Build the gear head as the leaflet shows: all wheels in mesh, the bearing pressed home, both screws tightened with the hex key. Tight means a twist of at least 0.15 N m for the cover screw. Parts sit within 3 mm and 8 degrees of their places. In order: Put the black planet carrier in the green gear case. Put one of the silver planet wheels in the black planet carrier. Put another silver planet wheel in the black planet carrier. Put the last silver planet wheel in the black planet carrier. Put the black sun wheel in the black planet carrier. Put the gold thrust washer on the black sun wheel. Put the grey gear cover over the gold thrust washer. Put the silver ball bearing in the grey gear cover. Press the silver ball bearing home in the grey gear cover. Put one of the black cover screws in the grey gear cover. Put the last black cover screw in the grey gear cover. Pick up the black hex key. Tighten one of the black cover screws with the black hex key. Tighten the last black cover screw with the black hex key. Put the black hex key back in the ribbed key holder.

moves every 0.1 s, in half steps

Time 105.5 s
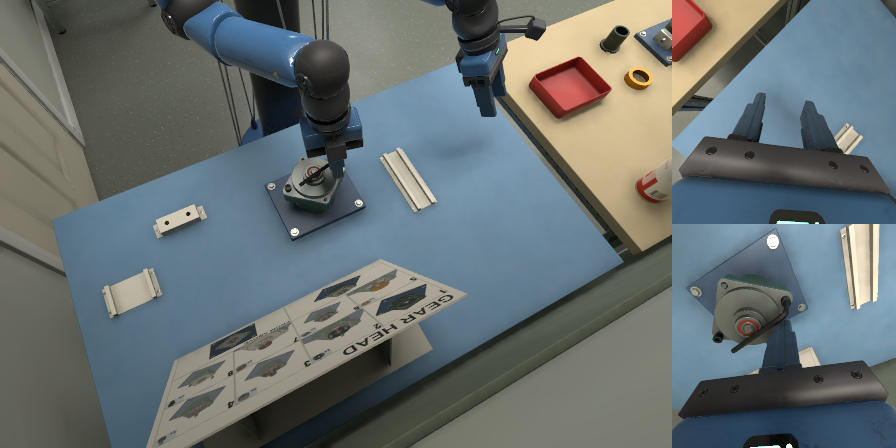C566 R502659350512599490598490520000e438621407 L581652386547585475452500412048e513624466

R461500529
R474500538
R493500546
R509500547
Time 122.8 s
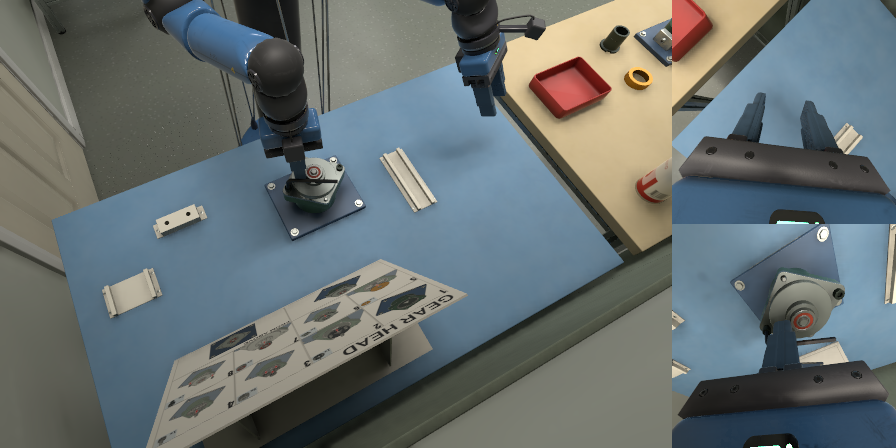C566 R486659348510599487598493519000e429624413 L581652386547585475452500412048e513624466

hold
R504500481
R505500460
R496500453
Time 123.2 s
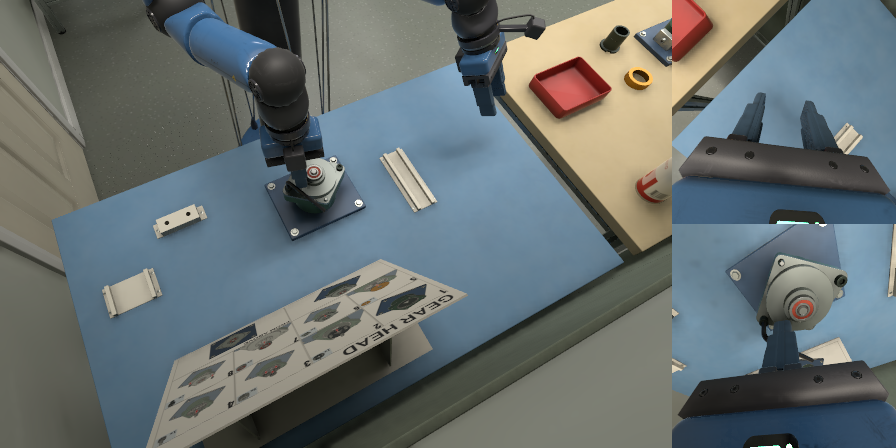C566 R486659343510599488598493519000e431623410 L581652386547585475452500412048e513624466

R481500458
R467500467
R456498482
R452498503
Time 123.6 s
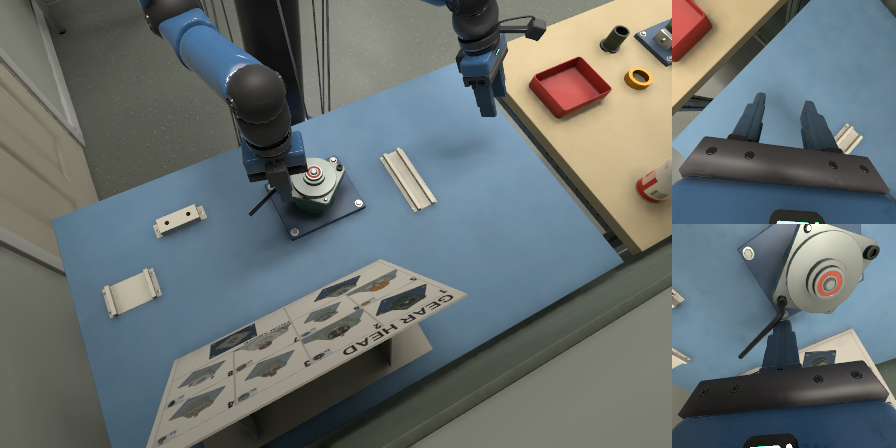C566 R479659337510599488598493519000e430623407 L581652386547585475452500412048e513624466

R455500520
R467500533
R482500544
R502500547
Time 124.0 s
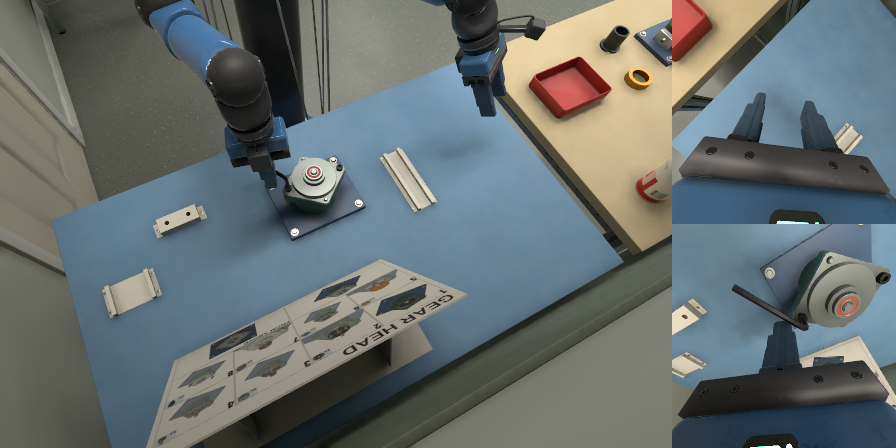C566 R473659345510599487598493518000e425624415 L581652386547585475452500412048e513624466

R517500543
R532500534
R542500519
R548498501
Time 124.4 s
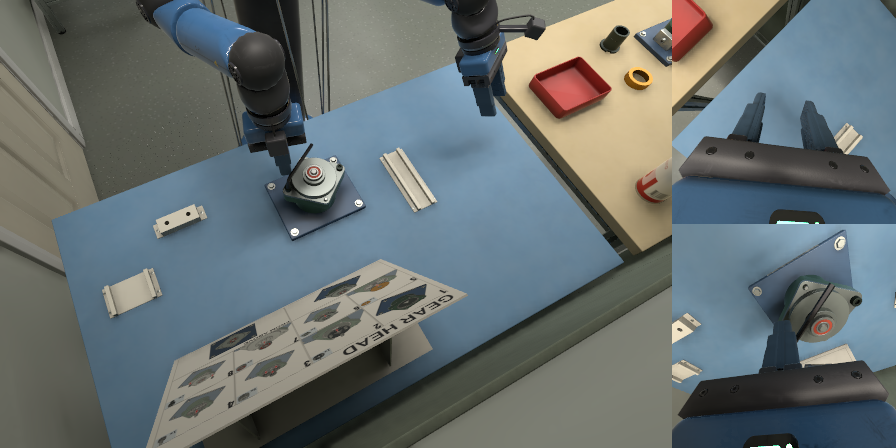C566 R480659351509599487598493518000e425625417 L581652386547585475452500412048e513624466

R545498484
R535500470
R521500459
R503498453
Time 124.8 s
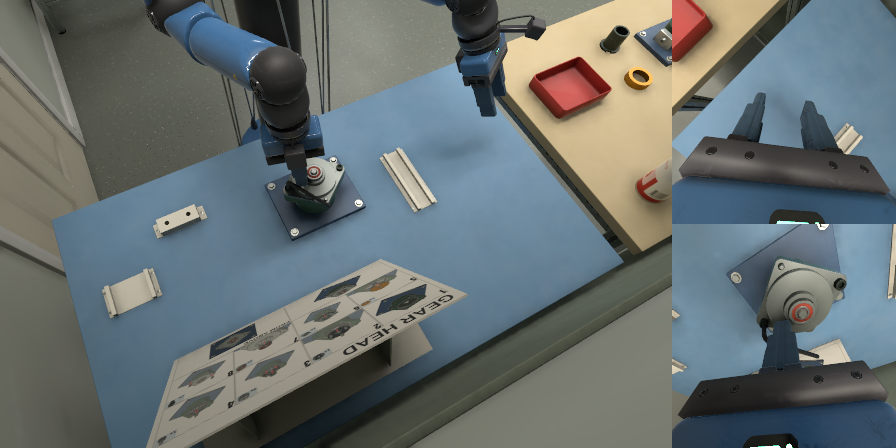C566 R487659343509599488598493519000e431623410 L581652386547585475452500412048e513624466

R486498454
R470500465
R459500479
R453500494
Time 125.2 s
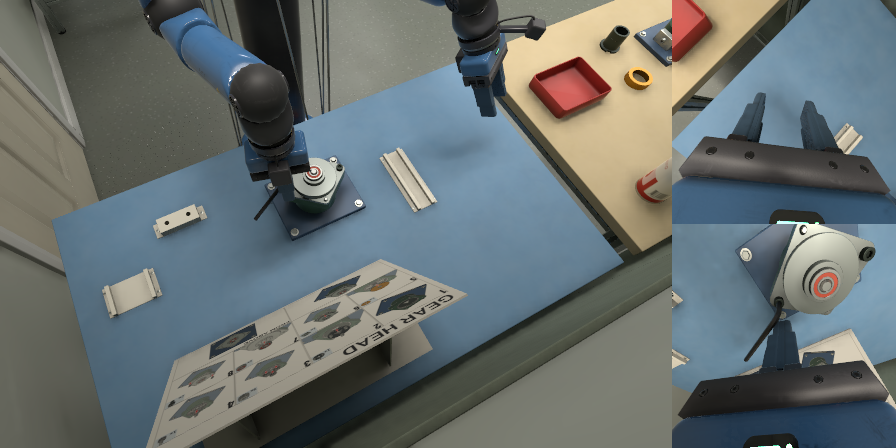C566 R480659337510599488598493519000e431623407 L581652386547585475452500412048e513624466

R453500512
R464500528
R475500541
R493500546
